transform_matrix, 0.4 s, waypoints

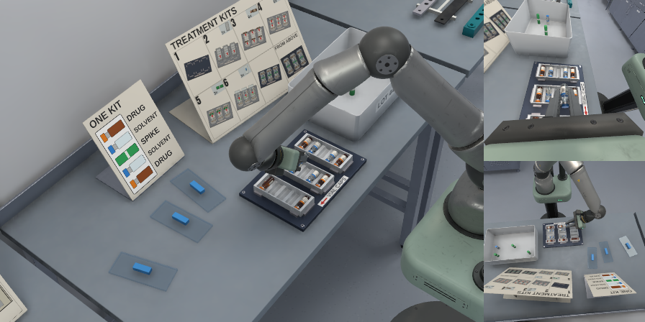R 446 159 121, -6 -76 -64, -98 -8 18, 15. Camera -238 1083 1312, 48 -50 -72, -77 -64 -6
matrix: 0.192 -0.980 -0.060 0.446 -0.642 -0.079 -0.763 0.159 0.743 0.185 -0.644 0.121; gripper: 0.015

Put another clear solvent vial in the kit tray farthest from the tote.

matrix: 0.163 -0.981 -0.108 0.433 -0.628 -0.019 -0.778 0.215 0.761 0.195 -0.619 0.071; gripper: 0.010
